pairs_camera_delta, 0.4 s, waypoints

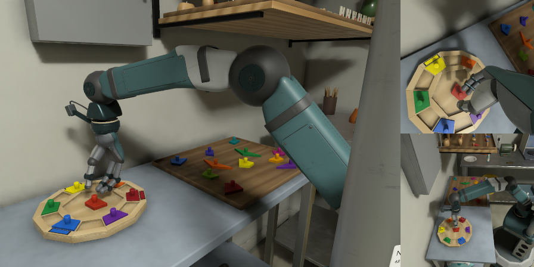R -254 126 634, -34 90 -26, 44 40 80, 24, tips 15 27 124, 24 66 126, 6 66 126. Base. Camera 367, 1 -96 -28

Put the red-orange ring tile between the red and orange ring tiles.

position x=-1 y=-1 z=+0 rotation rx=+11.2 ry=-40.3 rz=-0.5 grip=-1 thumb thumb_x=+0 thumb_y=+0 thumb_z=+0 index index_x=+0 index_y=+0 index_z=+0 middle middle_x=+0 middle_y=+0 middle_z=+0 | base forward=+0 left=+0 turn_left=+0.0
